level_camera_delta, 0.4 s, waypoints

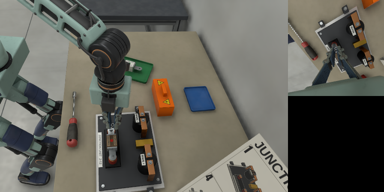R -43 574 359, 0 100 0, 100 0 -7, 9. Camera 674, 7 77 63, 100 -9 0

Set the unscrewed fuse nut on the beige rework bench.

R496502569500557500491
